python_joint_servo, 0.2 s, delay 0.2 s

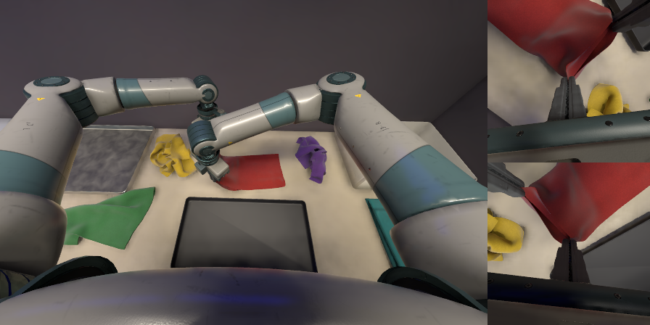R joints 83 1 -103 109 -109 80 -27, 451 124 99, 13 5 -99, -66 -74 -13, 2. L joints 82 30 -98 94 89 -83 -58, 587 145 97, -15 1 -99, -84 53 13, 2. Torso joints 764. Base. Camera 128 4 677, 56 2 -83, 3 -100 0
right.servo_j([1.448, 0.011, -1.791, 1.900, -1.909, 1.402, -0.463])
right.gripper.move(0.002)
left.servo_j([1.436, 0.526, -1.702, 1.646, 1.560, -1.457, -1.012])
left.gripper.move(0.002)
torso.move(0.764)
base.move(0.000, 0.000, 0.000)

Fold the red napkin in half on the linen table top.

right.servo_j([1.503, 0.145, -1.700, 2.059, -1.860, 1.406, -0.369])
right.gripper.move(0.000)
left.servo_j([1.522, 0.437, -1.687, 1.629, 1.644, -1.561, -0.777])
left.gripper.move(0.003)
